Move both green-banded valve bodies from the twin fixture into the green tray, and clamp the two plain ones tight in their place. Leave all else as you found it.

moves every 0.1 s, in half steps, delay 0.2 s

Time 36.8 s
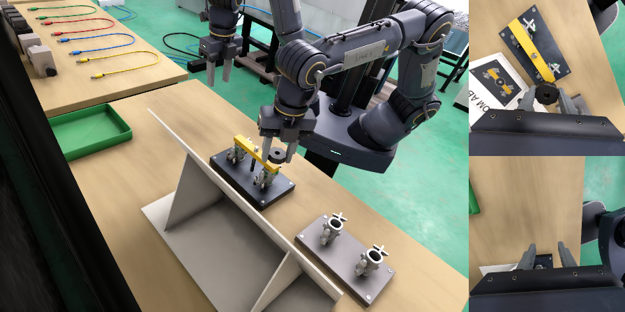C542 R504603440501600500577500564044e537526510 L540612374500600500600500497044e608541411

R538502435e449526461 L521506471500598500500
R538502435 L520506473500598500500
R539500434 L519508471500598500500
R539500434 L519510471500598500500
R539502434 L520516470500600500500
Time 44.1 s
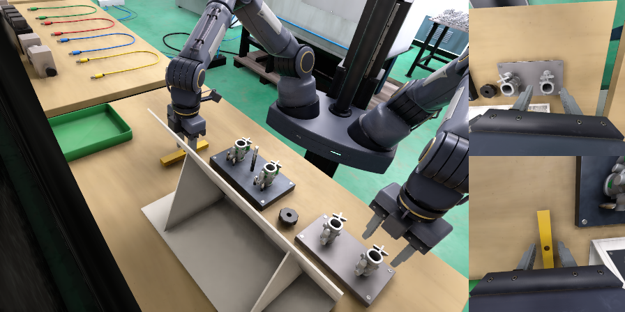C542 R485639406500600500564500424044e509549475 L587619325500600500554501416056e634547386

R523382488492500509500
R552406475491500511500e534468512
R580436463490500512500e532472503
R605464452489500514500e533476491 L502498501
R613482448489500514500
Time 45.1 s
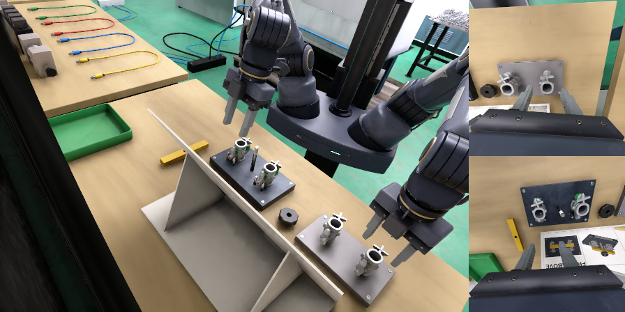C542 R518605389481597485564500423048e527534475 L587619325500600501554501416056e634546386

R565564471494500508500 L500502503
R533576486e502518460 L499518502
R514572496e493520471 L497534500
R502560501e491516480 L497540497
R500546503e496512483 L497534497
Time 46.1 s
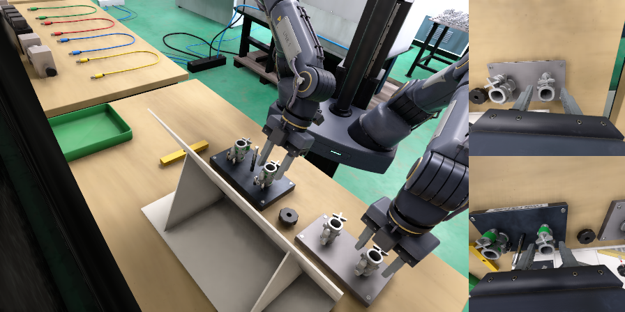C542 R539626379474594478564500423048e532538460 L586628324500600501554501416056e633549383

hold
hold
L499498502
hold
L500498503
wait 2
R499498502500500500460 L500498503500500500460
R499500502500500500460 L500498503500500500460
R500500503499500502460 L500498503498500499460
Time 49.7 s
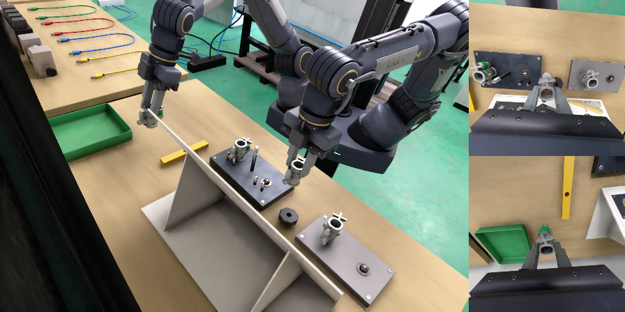C542 R458609408474594478564500424031e514541487 L549610368500600500563500423031e618539404

R398534538 L476528532502498501500
R425542528 L489530517
R456546516 L496530507
R484532507 L502520504
R499512502 L504508501
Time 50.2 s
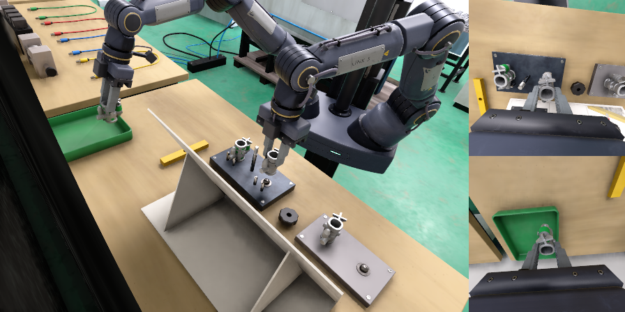C542 R429618418475594478564500423031e502554485 L539617380500600500565500424031e611542407

hold
hold
R504498501
hold
L506498499
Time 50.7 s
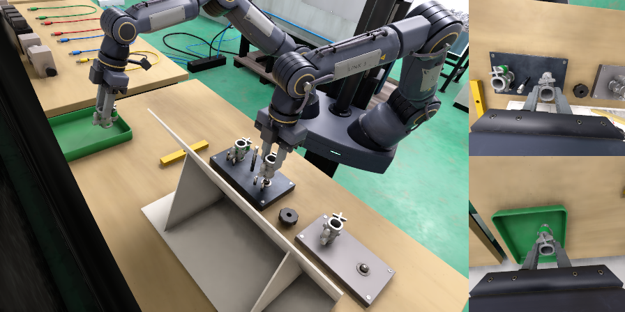C542 R427622419474594478564500423031e500557484 L539620380500600500565500424031e610542407

hold
hold
hold
L503500500
R503502500
R503506500 L503502500
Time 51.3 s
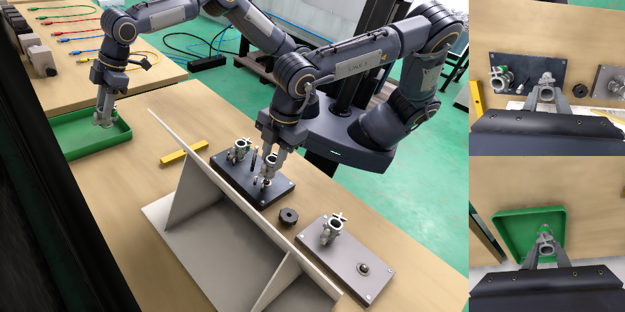C542 R427622419474594478564500423031e500557484 L539620380500600500565500424031e610542407

R503510500 L502504501500502500500
R503508503 L503506500
R503508503 L503504500499502502500
R502508501 L503506500
R503510500 L502506501
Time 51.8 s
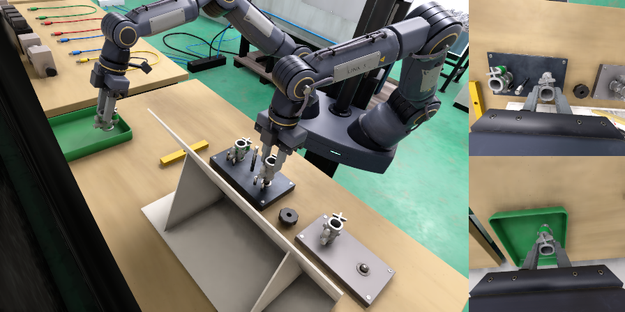C542 R427625419474594478564500423031e500557484 L539621380500600500564500423031e610542407

R503510500 L502508501
R504508501 L504508501
R503508503 L504510501
R502508501 L503510500
R503510500 L502508501
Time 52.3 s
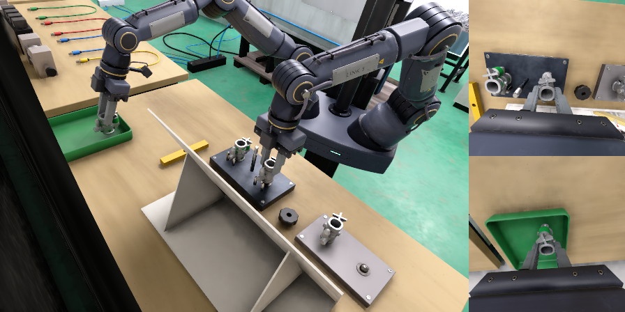C542 R427628419474594478564500423031e499558484 L539624380499600500564500423031e610543407

R503510500 L503508500
R504508501 L504508501
R504506501 L504508501
R503502500 L502504501
hold
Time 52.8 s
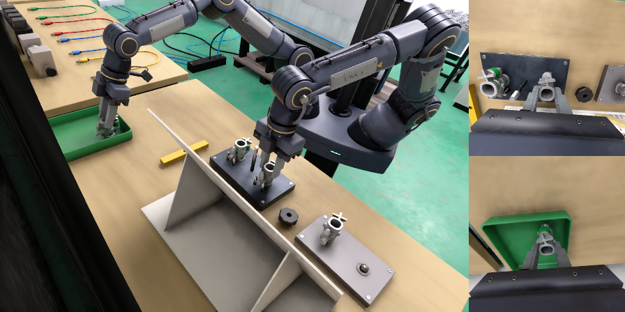C542 R427631419474594478564500423031e499559484 L539627380499600500564500423031e609543406

hold
L503498500
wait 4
R502498501500500500515 L502498501500500500515
hold
hold
hold
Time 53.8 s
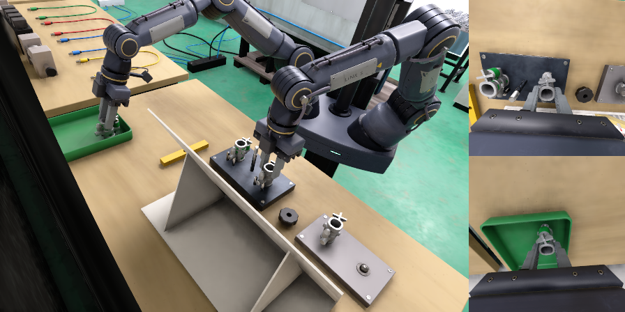C542 R427631419474594478564500423031e498559484 L539627380500600500564500423031e609543406

R504498501
hold
R503486500 L504494501
R502466501 L504484501
R508444499 L502468501500500500510
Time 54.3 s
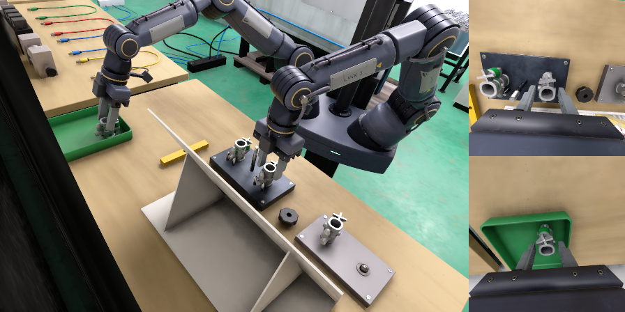C542 R427631419474594478564500423046e499559484 L539626380500600500564500423046e609544406

R523424498500500500505 L502450501
R548422493 L506436499
R582440485 L512426492500498500500
R609466481 L521432481500496500500
R623482477500500500497 L532446467500496500500
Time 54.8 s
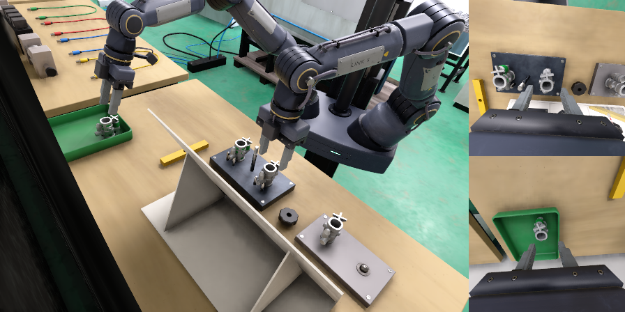C542 R433616417474594478564500423049e503552485 L539615379500600500564500423056e611541407

R628490476 L545468454500496500500
R628494476 L554488444500494500500
R628494476500500500507e539468512 L559504438500494500500
R628496476 L562510434500494500500
R628496476 L562514434500494500500
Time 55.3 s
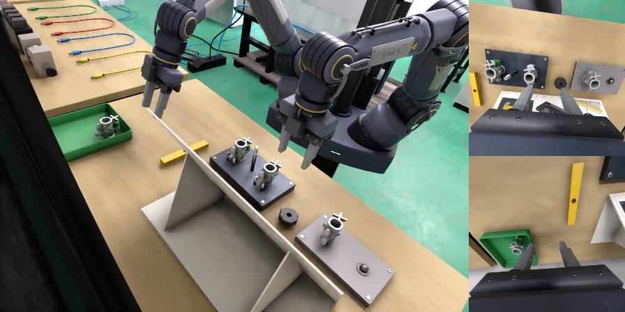C542 R461613412473594478564500423051e517538490 L548606370500600500567500426056e618539405

R626494477 L562514434500494500500
R628494476 L562518434500494500500
R626494477 L559522438500494500500
R624498478 L553528445500494500500
R616506479 L543532458
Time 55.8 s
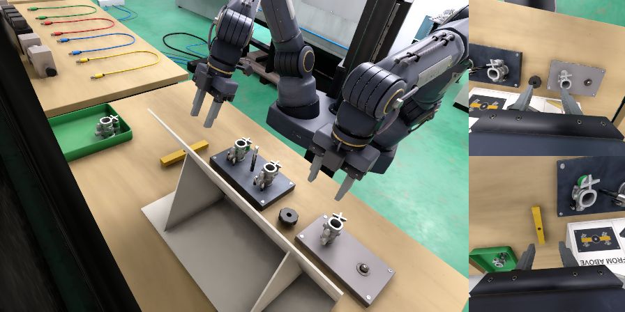C542 R497612405473594478564500423048e526531491 L564610351500600501571501430056e625539399

R591516484 L527532473497498500500
R560526490 L514530486498498499500
R529526496 L505520497
R510516500 L502510501
hold
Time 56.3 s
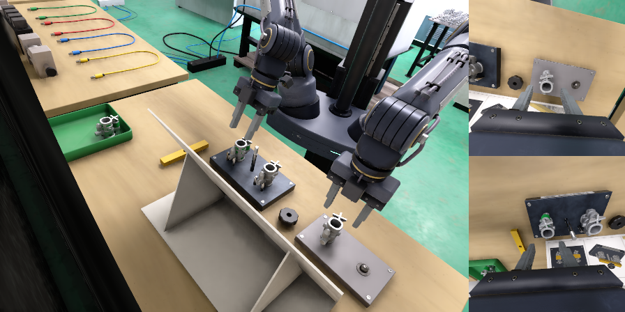C542 R520615400473594478564501423048e530530486 L572618343500600500573500432056e628541394

hold
R502498501
hold
hold
R503498500
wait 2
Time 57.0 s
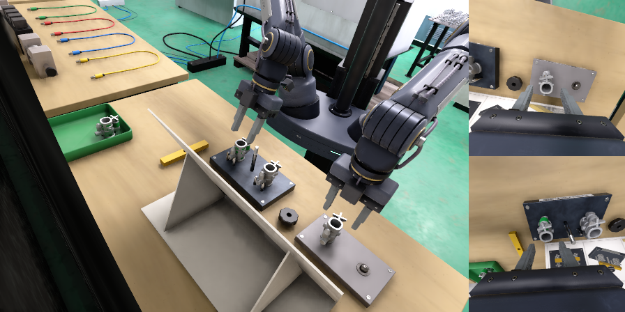C542 R521617400473594478564500423048e530530484 L572619343500600500573500432056e628541394

hold
R500520503 L500518500
R500540503 L497536497
R499548504e483512480 L497544497
R500538503 L498536499
R502522504 L500522500
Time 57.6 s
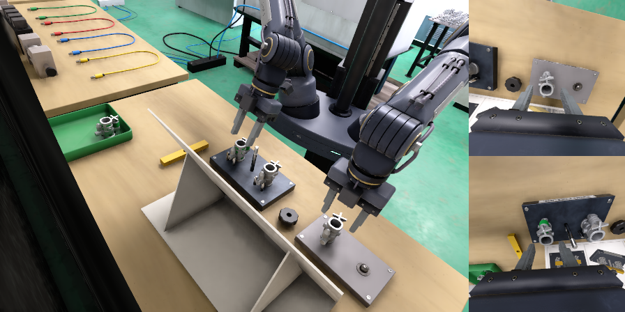C542 R521621400473594478564500423048e530531483 L572623342500600500573500432056e627543393

hold
R502500501
hold
hold
hold
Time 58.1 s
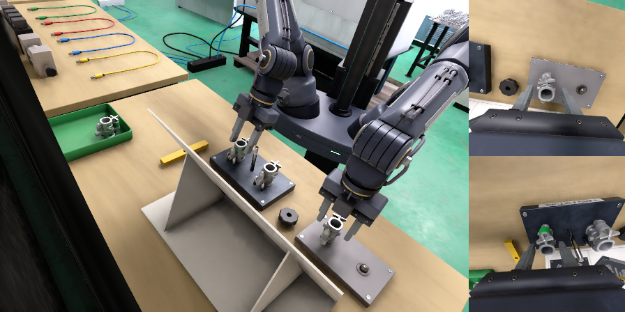C542 R521626400473594478564500423048e528532481 L571628342500600500573500432056e626544392

R502498501500500500460 L502498501499500502460
R502498501500500500460 L502498501499500502460
R502498501500500500460 L502498501500500500460
R502498501500500500462
L500498503500500500460
L500498503500500500467
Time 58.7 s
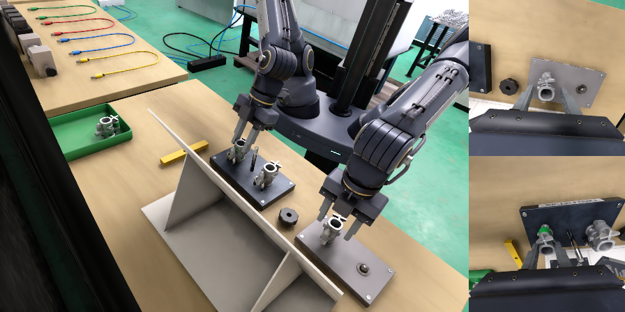C542 R521626400474594478564500423031e528532480 L571628342500600500573500432047e626544392

hold
L502498501
R500486503 L502488501
R500464503 L502470501
R495442503 L500446503
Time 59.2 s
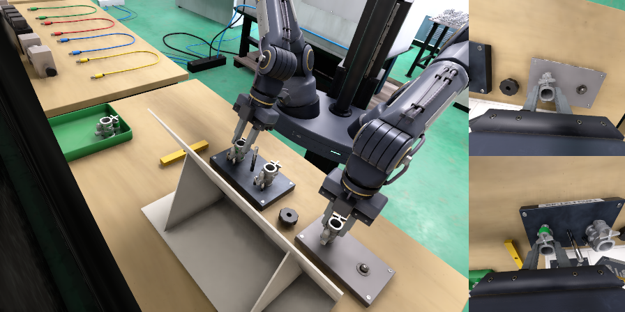C542 R521626400474594478564500423031e528532480 L571628342500600500573500432031e626544392

R488428505 L499426504
R460432514 L490414515500502500500
R421448523 L476410532
R388466532 L455424554500504500500
R373484538 L438450576500504500500
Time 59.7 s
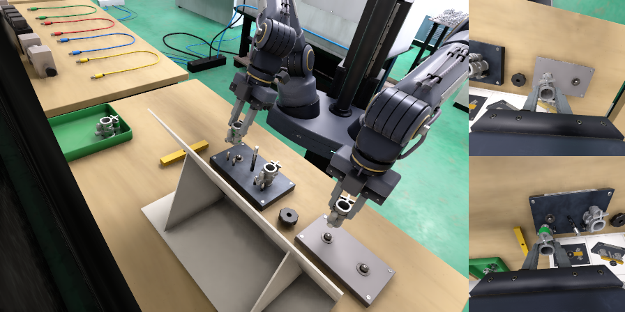C542 R515612402474594478564500423031e530530488 L570612344500600500573500431031e628541395

R372496539 L427476588500504500500
R372500539 L425488591500504500500
R374500539 L426490589500506500500
R369498539 L424490592500506500500
R373498538e454530499 L426490589502506501500
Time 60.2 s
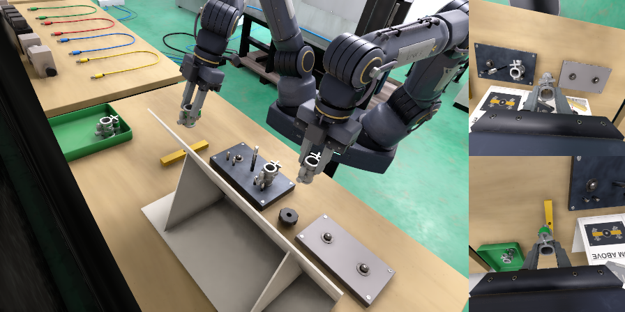C542 R482609411474594478564500423031e526531494 L552602364500600500570500429031e621538403

R376498537 L426492589
R374500539 L426492589500504500500
R376498537 L428496591500506500500
R372500539 L433514585
R374502536 L445540569500504500500
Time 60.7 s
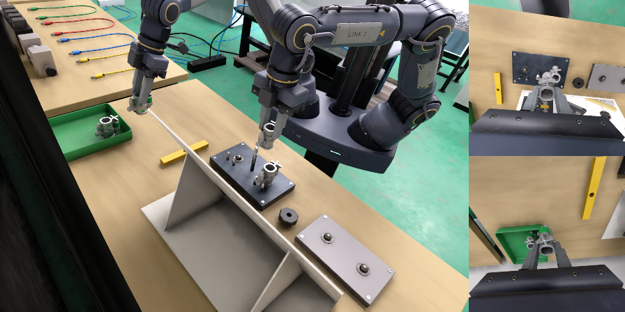C542 R448609422474594478564500423031e515539493 L532600388500600500567500425031e608541412

R381516534 L460562548
R401540529 L482572524500502503500
R427552523 L495570509
R464552512 L503552503
R490534502 L504530501500500500500
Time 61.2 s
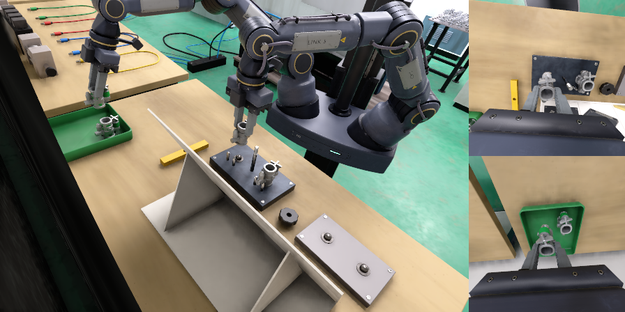C542 R418616431475594478564500423031e500556487 L521614401500600500564500424031e598547418

R502514501
L503502500
hold
hold
hold
hold
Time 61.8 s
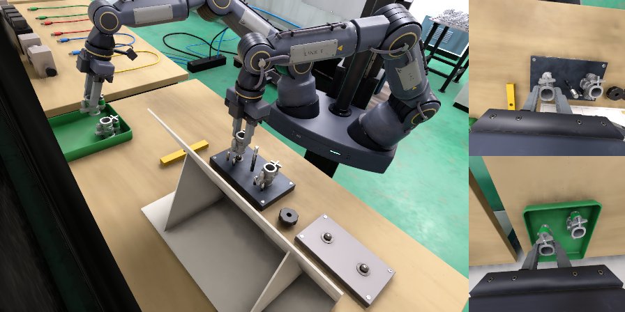C542 R414622432474594478564500423031e497561486 L521620401500600500564500424031e597548417

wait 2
R504498501
R504504501 L503500500
R504508501 L503504500
R503510500 L504506498
R503508500 L504504498
R504508501 L503504500
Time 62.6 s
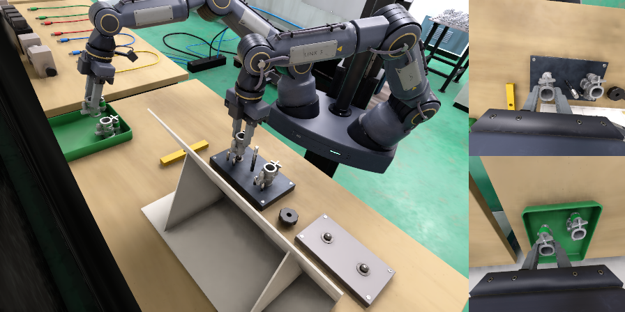C542 R415624431474594478564500423031e497562486 L521621401500600500564500424031e597548417

R504508501 L503506503
R503508503 L503508503
R502508501 L504508501
R503508500 L503508500
R503508500 L503508500
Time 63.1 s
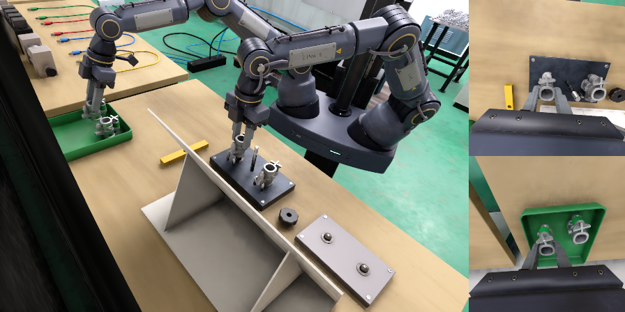C542 R415627432474594478564500423031e496562487 L521623401500600500564500424031e597548417

R504508501 L503508500
R503510503 L504508501
R503510500 L504508501
R503508500 L502508501
R504506501 L502506501
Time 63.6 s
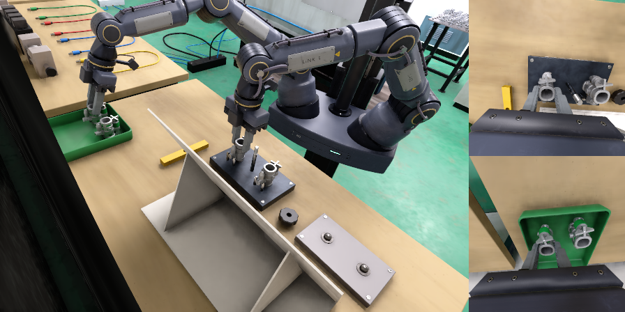C542 R415630431474594478564500423031e496563487 L521626401500600500564500424031e597549416

R503502503
hold
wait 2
R503498500500500500515 L504502501500500500515
hold
hold
